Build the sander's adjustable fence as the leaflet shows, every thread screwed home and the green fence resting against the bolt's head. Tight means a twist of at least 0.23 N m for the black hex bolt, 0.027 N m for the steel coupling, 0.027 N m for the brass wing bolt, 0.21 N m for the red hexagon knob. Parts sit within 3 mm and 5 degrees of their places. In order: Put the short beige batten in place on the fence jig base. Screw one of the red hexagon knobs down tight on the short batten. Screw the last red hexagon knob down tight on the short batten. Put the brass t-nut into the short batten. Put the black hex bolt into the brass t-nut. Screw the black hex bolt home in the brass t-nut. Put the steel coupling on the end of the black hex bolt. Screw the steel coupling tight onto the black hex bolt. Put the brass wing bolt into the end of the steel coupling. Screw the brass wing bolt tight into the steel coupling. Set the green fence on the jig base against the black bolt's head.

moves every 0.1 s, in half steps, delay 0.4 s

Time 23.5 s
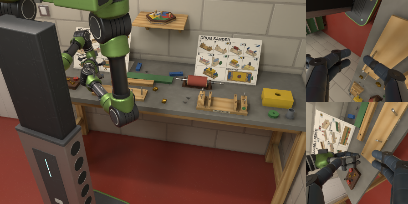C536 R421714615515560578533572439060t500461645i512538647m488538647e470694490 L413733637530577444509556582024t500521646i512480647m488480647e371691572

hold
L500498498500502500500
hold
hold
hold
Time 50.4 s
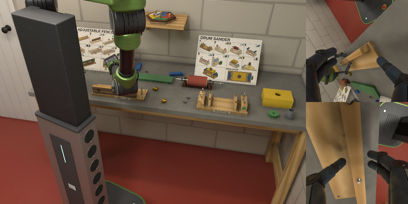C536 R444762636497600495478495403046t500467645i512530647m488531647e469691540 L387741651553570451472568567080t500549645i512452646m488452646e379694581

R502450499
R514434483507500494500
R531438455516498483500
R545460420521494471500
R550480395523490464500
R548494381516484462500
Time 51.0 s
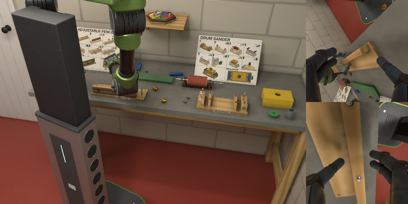C536 R444759636497600495478495403050t500466645i512533647m488533647e469691539 L387741651553570451472568567080t500549645i512452646m488452646e379694581

R544500374509482462500
R541502373504478463500
R543502372499478463500
R548496375497476463500
R551490378495476464500
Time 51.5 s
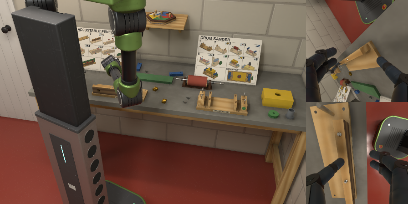C536 R453751621515599508483510402050t500466645i512533647m488533647e475695520 L388741650553570451472568567080t500549645i512452646m488452646e379694581

R554482380494478466500
R556478381494482466500
R560474380495486470500
R563474381496490474500
R562478379499498482500
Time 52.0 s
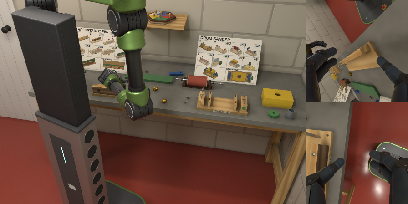C536 R462750596538591513503513401050t500466645i512533647m488533647e487693498 L387741651553570451472568567080t500549645i512452646m488452646e379694581

R558486380503508489500
R556492385507516496500
R553496397509518503500
R548498409505514511500
R539498420499506517500
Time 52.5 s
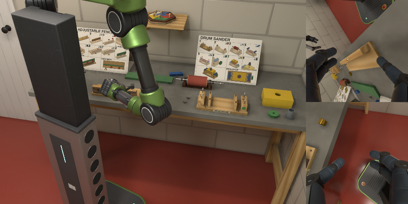C536 R475746571555582515515508401050t500466645i512533647m488533647e506686484 L388741651553570451472568567080t500549645i512452646m488452646e379694581

R529498431491500517500
R521496444486494517500
R511496459487494512500
hold
R500498487
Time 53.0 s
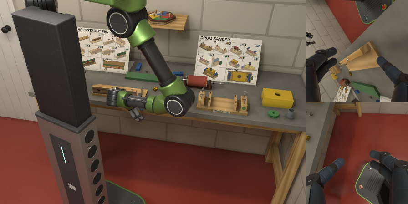C536 R485744550553584514506513401050t500466645i512533647m488533647e529674486 L388741650553570451472568567080t500549645i512452646m488452646e379694581

hold
hold
hold
hold
hold
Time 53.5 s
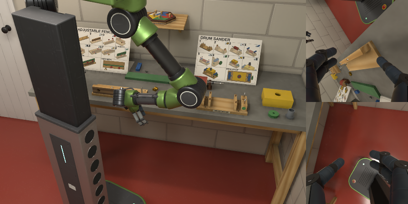C536 R488744542546588510508507401050t500466645i512533647m488533647e539667489 L388741650553570452472568567080t500549645i512452646m488452646e379694581

R498500499
R496502499
hold
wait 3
B502503503
B508512512
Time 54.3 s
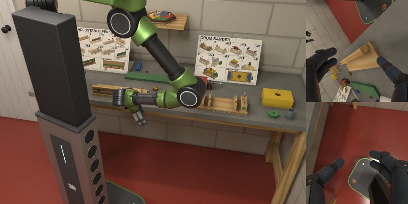C536 R488744542546588510508507401050t500466645i512533647m488533647e539668489 L388741650553570452472568567080t500549645i512452646m488452646e379694581

B516524524
R494498508500500500500 B523536536
R491498513 B528545544
B531552550
B532554552
B531552552
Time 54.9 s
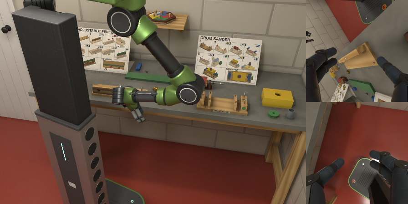C536 R484744550545588512513507401050t500466645i512533647m488533647e538668498 L379740654555570455468568566080t500549645i512452646m488452646e374694584

B528547547
B524540540
B518529530
B511517518
hold
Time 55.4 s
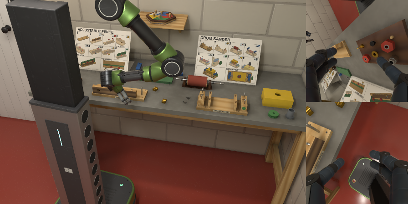C536 R460744591542588520530506405050t500466645i512533647m488533647e525667545 L338742674563569465457569559080t500549645i512452646m488452646e348694601

hold
hold
hold
hold
hold
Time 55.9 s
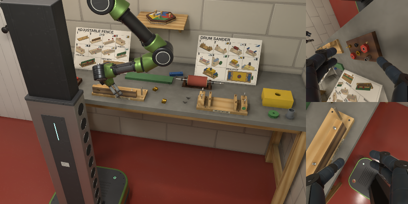C536 R449744604541588523538507408050t500466645i512533647m488533647e515667570 L321741678565569469453569555080t500549645i512452646m488452646e334694607

hold
hold
hold
hold
R528496490498502488500 L530510500496500512500t500493500i500507500m500507500
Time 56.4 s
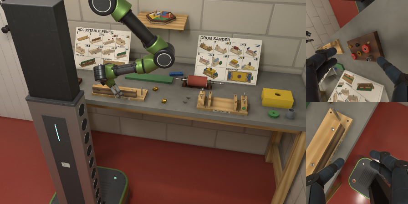C536 R449744604540588523538507408050t500466645i512533647m488533647e515667568 L321741677565570470453568556080t500549645i512452646m488452646e334694608

R554492485496504476500 L560522505490500524500t500487500i500512500m500513500
R584488479493506462500 L596536507487500540500t500487500i500512500m500513500
R602484473491508454500 L616540506491498552500t500499500i500501500m500501500
R610478470489510450500 L628540504503500562500t500491499i500507500m500507500
R610470466489508448500 L630534502517502566500t500497500i500503500m500503500
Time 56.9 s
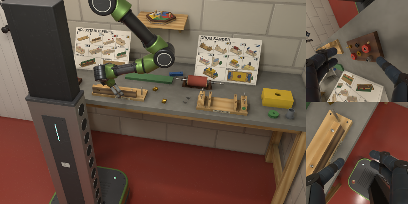C536 R452744603543587522537505407050t500466645i512533647m488533647e515667569 L324742677563571469451568555074t500546645i512455646m488455646e334694608

R602464467489508450500 L624520500531506562500t500495500i500505500m500505500
R592462469489508454500 L616510500541508557500t500494499i500505499m500505499
R578462473489508458500 L606502500547512545500t500483496i500513498m500513498
R564464475489506464500 L592502497548512535500t500496500i500503500m500503500
R550466479490506468500 L566512499536512521500t500506502i500498501m500497501
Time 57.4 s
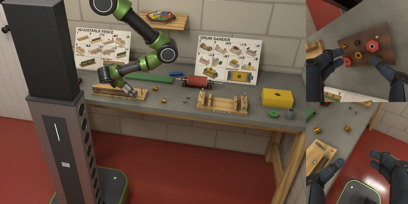C536 R473740597570570514531488406050t500466645i512533647m488533647e518664574 L347750679530590469428543554051t500534645i512465646m488466646e340695601

R538468485492504474500 L540522501524508510500
R522478488 L518522500t500506501
R510488494498502492500 Lt500502500
L500504498
hold
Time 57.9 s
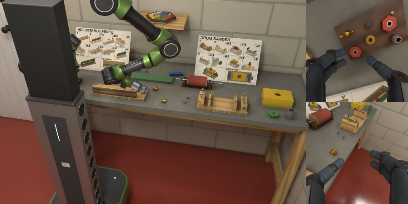C536 R489732592587549505521473406050t500466645i512533647m488533647e521660580 L366752679500600497426503567042t500529645i512470646m488470646e338695593

hold
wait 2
L496500498
R496498498 L494500500
hold
hold
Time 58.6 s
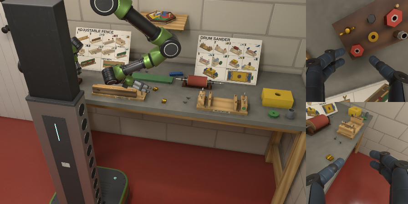C536 R492730592589545504519470406050t500466645i512533647m488533647e521660580 L368755679500600500426500568048t500533646i512468647m488468647e338695593

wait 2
L500520496500516500500
L502540496500530500500
L502554496500538500500
L502552498500536500500
L500544498
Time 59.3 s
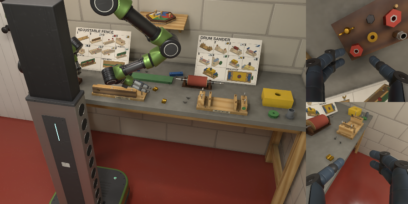C536 R491730592589545504519470406050t500466645i512533647m488533647e521660580 L368755680500600500426500568048t500533646i512468647m488468647e338695592

L500532498502512500500
L500518498
hold
hold
hold
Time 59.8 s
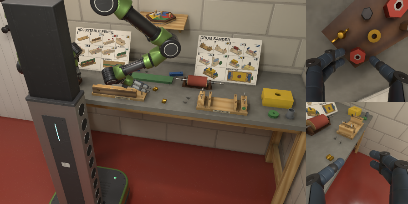C536 R491730592589545504519470406050t500466645i512533647m488533647e521660580 L368764679499600499443500582048t500533646i512468647m488468647e337695591

Lt500496500i500504500m500504500
Lt500488500i500512500m500512500
Lt500488500i500512500m500512500
Lt500488500i500512500m500512500
Lt500498499i500502499m500502499
Lt500494497i500505498m500504498
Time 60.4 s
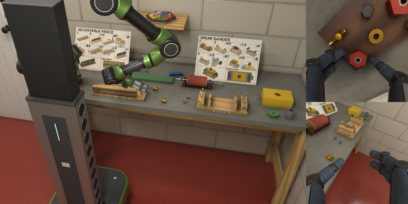C536 R491730592589545504519470406050t500466645i512533647m488533647e521660580 L369766679499600500444500583047t500532646i512469647m488468647e337695591

Lt500489495i500508497m500507497
Lt500487495i500509497m500508497
Li500510497m500509497
hold
L498494498t500489497i500511497
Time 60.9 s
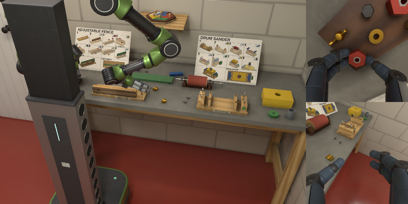C536 R491730592589545504519470406050t500466645i512533647m488533647e521660580 L369766679499600500444500583028t500523645i512478647m488478646e337695591

L498468500
L502442498
L534430490498502498500
L570438479496504498500
L602454469496506498500
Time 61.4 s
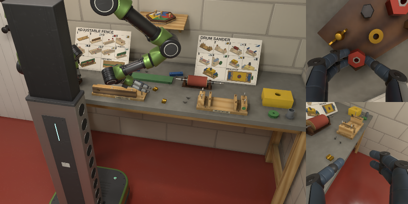C536 R491730592589545504519470406050t500466645i512533647m488533647e521660580 L368766679499600500444500583026t500522644i512478647m488478646e337695591

L619468464496506498500
L623476458498506498500
L623482452498506498500
L619482446498506500500
L615482442498506500500
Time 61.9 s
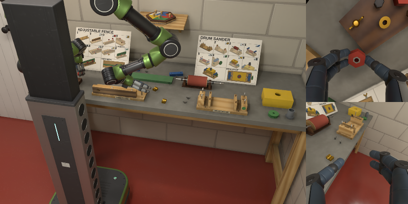C536 R491730592589545504519470406050t500466645i512533647m488533647e521660580 L380754676500600499446501584026t500522645i512478647m488478646e337695592

L611482434498506500500
L607482428
L601480421500504498500
L595480417500504498500
L585484415500506500500
